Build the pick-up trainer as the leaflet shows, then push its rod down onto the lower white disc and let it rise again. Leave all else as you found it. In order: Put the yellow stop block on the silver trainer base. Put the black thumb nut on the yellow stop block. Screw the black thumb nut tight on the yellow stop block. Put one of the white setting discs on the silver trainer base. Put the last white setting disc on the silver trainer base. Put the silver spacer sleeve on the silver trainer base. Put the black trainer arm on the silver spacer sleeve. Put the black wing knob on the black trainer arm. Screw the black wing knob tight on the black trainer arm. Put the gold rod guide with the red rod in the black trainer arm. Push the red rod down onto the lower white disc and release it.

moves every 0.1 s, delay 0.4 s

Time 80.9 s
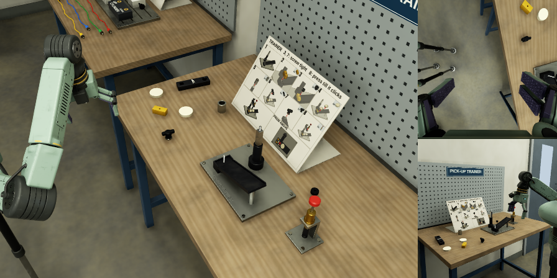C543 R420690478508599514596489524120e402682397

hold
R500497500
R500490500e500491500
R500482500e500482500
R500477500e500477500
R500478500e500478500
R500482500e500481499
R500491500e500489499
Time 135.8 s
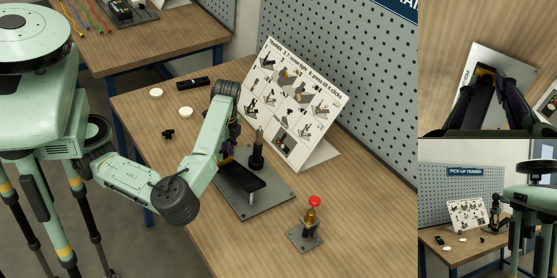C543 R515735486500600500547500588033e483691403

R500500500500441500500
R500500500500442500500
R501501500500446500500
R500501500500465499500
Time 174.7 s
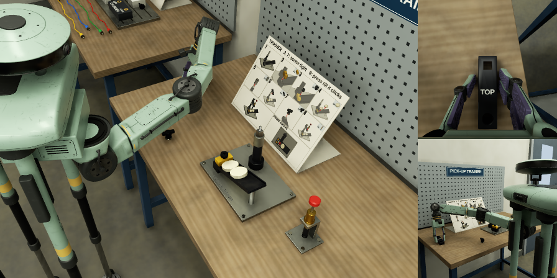C543 R482748602468594489466500594048e485704521

hold
hold
hold
hold
hold
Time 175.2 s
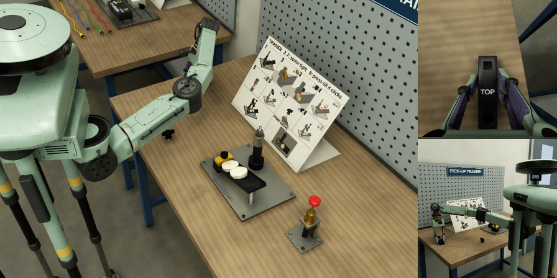C543 R482748602468594489466500594036e485704521

hold
hold
R501493498500502500500
R502484495500506500500
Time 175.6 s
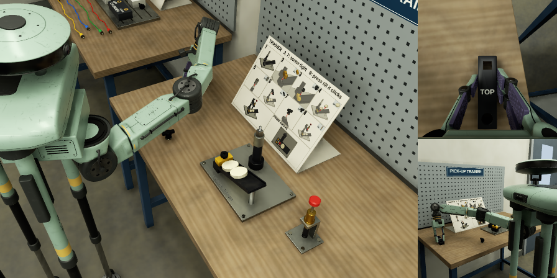C543 R482748602468594489466500594036e485704521

R506473485500514500500
R511466475500523500500
R517465465500530500500
R519467459500533501500
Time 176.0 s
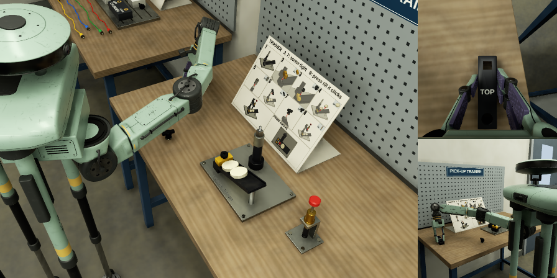C543 R482747602467594489468500595036e486703520

R521471454500535501500
R522472452500535501500
R522474451499536501500
R522475452499535501500
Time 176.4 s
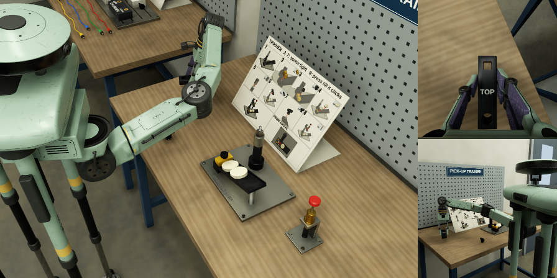C543 R487734591467594501502500600036e499697500

R522476452500535501500
R523475451500536500500
R523477450500536500500
R523478451499535501500
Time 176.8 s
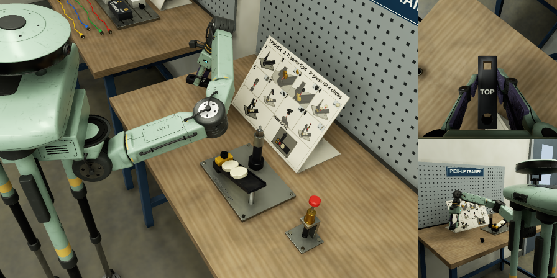C543 R496723571471594517550500587036e505691472

R523478450500535501500
R522479450499535500500e482488450
R523480450499535500500e482494455
R523481450500535501500e479492458
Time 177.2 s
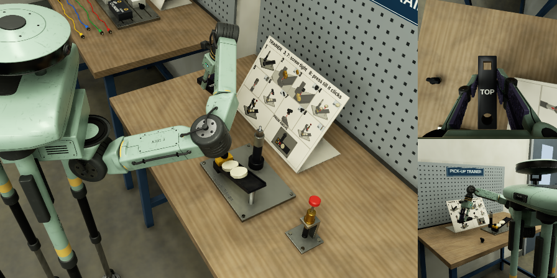C543 R505714551483594530586499551036e502684445

R524482450500535501500e479494463
R523481449499535500500e481497467
R523483450499534500500e479494471
R523485449499535500500
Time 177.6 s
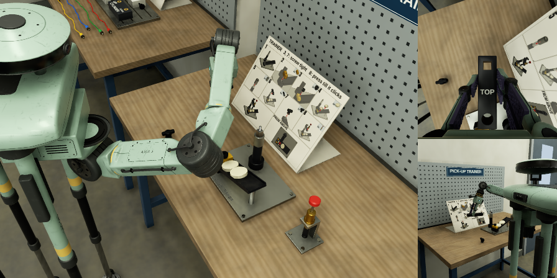C543 R515706531499594535600500502036e494680425

R524487447499536500500e476492475
R523489448500535500500e483499480
R521497456500530500500e486501483
R517504463499526500500
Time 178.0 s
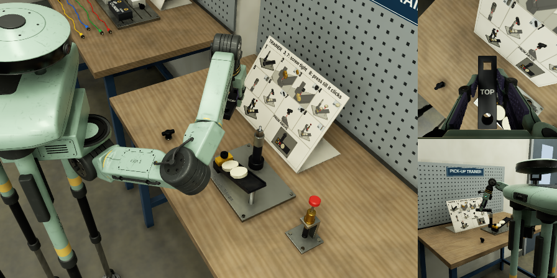C543 R524699510516594531589500454036e485677412

R510509476499517500500
R505508489500508500500
R502505497500503500500
hold
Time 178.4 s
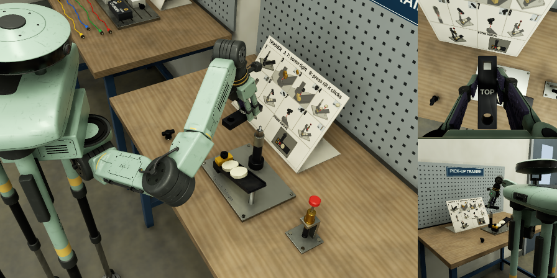C543 R533696490528594521558501419036e478677404

hold
hold
hold
hold
